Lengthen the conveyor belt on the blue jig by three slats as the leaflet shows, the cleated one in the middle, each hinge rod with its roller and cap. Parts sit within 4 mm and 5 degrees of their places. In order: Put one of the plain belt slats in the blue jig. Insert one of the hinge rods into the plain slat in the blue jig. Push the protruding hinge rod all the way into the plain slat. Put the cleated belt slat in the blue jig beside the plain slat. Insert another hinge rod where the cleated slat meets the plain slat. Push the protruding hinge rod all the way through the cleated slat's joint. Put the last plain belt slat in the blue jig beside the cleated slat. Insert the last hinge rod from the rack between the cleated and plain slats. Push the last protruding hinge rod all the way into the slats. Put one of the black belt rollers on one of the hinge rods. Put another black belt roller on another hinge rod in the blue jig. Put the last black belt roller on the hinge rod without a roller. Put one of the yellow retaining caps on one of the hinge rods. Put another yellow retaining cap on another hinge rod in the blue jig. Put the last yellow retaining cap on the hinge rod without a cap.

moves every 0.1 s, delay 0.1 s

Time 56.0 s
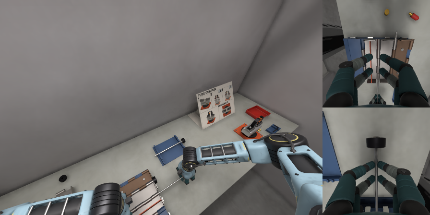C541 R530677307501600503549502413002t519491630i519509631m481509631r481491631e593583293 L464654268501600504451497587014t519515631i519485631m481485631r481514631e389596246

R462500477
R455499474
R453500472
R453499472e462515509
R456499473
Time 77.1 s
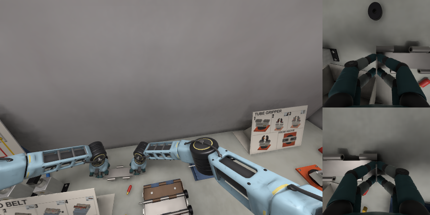C541 R463685319475597497596525516000t519494630i519507630m481507630r481494631e536592295 L415677309482598494597519517000t519507630i519494631m481494630r481507631e389573264

R532441488503501478500 L527478488503501479500
R552438484503501483500 L548467484503501483500
R566443480502502490500 L564460482502502490500e496488499
R575453475e571463523 L573459478e504489511
R579463468499503498500 L575463471500502498500e510492517
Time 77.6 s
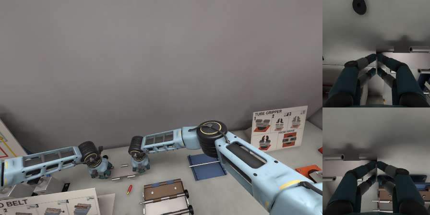C541 R478665314496600502599504515000t519494630i519507630m481507630r481495631e552578307 L430668305503600498599497516000t519507630i519494631m481494630r481507631e386569260

R577474458499503499500 L572472462499503499500
R573482449499504499500 L567481454499503499500
R564490438499504499500 L558489446499504500500
R553494432499504499500 L549493442499504500500
R533497432 L530497442499504500500
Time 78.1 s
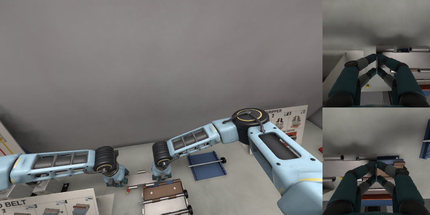C541 R504656297496600502599504512000t519494630i519507630m481507630r481494631e575572306 L455658290504600498599497512000t519507630i519495631m481495630r481507631e390570267

R513499438499503499500 L511499447
R498500451 L497501457499502500500
R492500465499502499500 L491501468
R493499479 L492501480
hold
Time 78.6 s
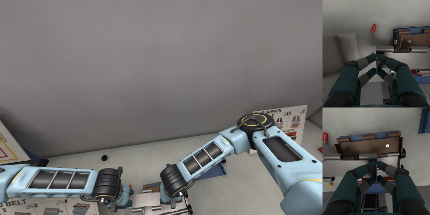C541 R508656278497600501600503508000t519494630i519507630m481507630r481494631e574576305 L459658273503600498600497509000t519507630i519495630m481494630r481507631e388572264

R500499495 L499499496500500500500
hold
hold
hold
Rt500520488
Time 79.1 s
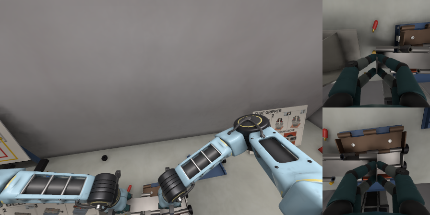C541 R507656276497600501600503507000t519494630i519507630m481507630r481494631e573577305 L458658271503600497600497508000t519507630i519495630m481494630r481507631e387572263

B495495503
B486486509
B476474516
B469465522
Lt500481490i500530479m500530477r500468478 B462458526
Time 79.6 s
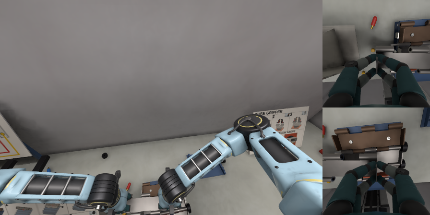C541 R509656275498600501600502507000t519494630i519507630m481507630r481494631e578576303 L460659270504600497600496508000t519507630i519495630m481494630r481507631e392572260

B458453529
B456451530
B457452530
B460456527
B466462523
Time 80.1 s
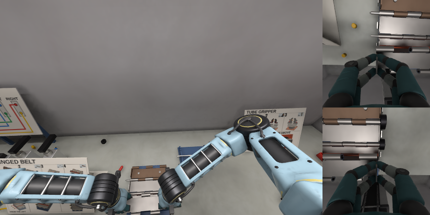C541 R507656277497600501600503507000t519494630i519507630m481507630r481494631e574577305 L458658272503600497600497508000t519507630i519495630m481495630r481507631e389572261

B474471518
B483481512
B492491506
Rt500520489i500469478
hold
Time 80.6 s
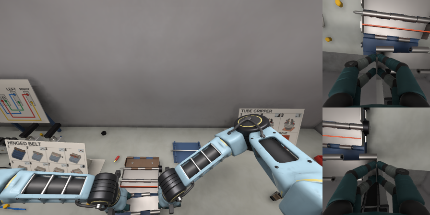C541 R506656277497600501600503507000t519494630i519507630m481507630r481494631e571577307 L457658272503600498600497508000t519507630i519495630m481495630r481507631e386572264

hold
hold
hold
hold
hold
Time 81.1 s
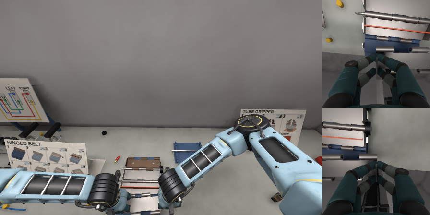C541 R507656276497600501600503507000t519494630i519507630m481507630r481494631e573577305 L458658271503600497600497508000t519507630i519495630m481495630r481507631e387572263

L499500500
hold
hold
hold
hold
